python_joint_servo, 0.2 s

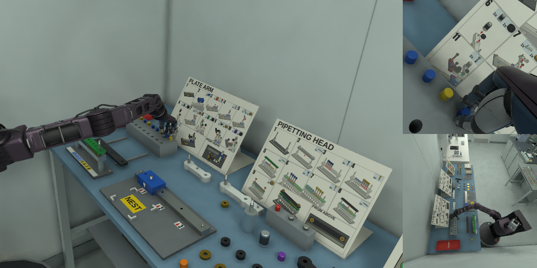R joints 109 43 -118 55 98 -51 20, 665 -347 75, 0 0 -100, 99 -13 0, 8, tips 12 26 105, 20 46 106, 5 48 105, -8 34 55, -18 33 49. Torso joints 532. Base. Camera -433 -1224 800, 75 48 -45, 56 -82 7
arm.servo_j([1.910, 0.748, -2.065, 0.957, 1.713, -0.891, 0.350])
arm.gripper.move(0.008)
arm.move_thumb(0.012, 0.026, 0.105)
arm.move_index(0.020, 0.046, 0.106)
arm.move_middle(0.005, 0.048, 0.105)
arm.move_ring(-0.008, 0.034, 0.055)
arm.move_little(-0.018, 0.033, 0.049)
torso.move(0.532)
base.move(0.000, 0.000, 0.000)

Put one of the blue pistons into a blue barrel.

arm.servo_j([1.929, 0.740, -2.050, 0.935, 1.721, -0.926, 0.330])
arm.gripper.move(0.000)
arm.move_thumb(0.013, 0.031, 0.104)
arm.move_index(0.020, 0.046, 0.105)
arm.move_middle(0.005, 0.047, 0.106)
arm.move_ring(-0.008, 0.034, 0.053)
arm.move_little(-0.018, 0.033, 0.048)
